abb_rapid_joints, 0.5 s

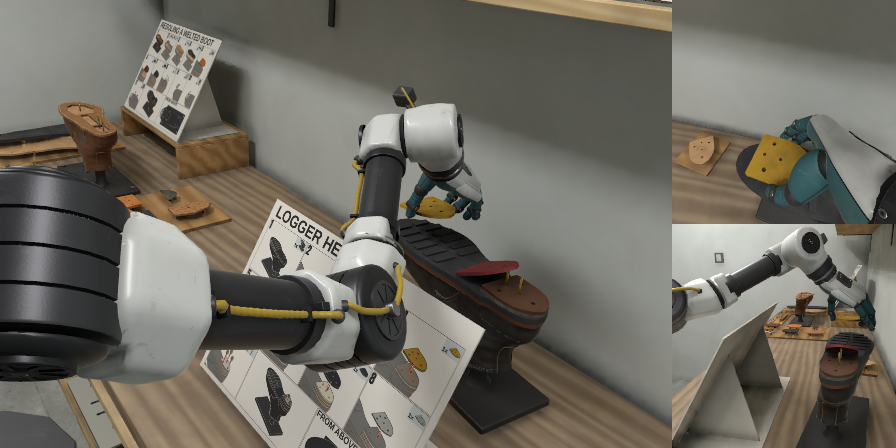R joints 42 40 69 18 -73 62, 589 -596 247, 42 21 -88, 37 -93 -4, 62, tips 14 8 124, 23 89 126, 3 81 125, -13 107 121, -28 104 102. Torso joints 405. Base. Camera -297 -311 658, 89 -13 -44, -12 -99 4
MoveAbsJ [41.8,40.2,68.6,17.9,-72.9,62.2], vmax, fine, tool0;
g_MoveTo 61.6;
Set_thumb [13.7,8.2,123.9];
Set_index [23.2,88.8,126.2];
Set_middle [3.0,80.6,124.8];
Set_ring [-12.7,106.9,121.4];
Set_little [-28.2,104.1,102.4];
Set_torso [404.8];
Set_base [0.0,0.0,0.0];

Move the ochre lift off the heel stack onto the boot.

MoveAbsJ [44.8,35.0,60.3,15.0,-63.4,63.4], vmax, fine, tool0;
g_MoveTo 46.6;
Set_thumb [13.4,12.9,123.9];
Set_index [22.9,85.2,126.3];
Set_middle [3.0,80.4,124.7];
Set_ring [-12.5,106.7,121.2];
Set_little [-28.1,104.2,102.5];
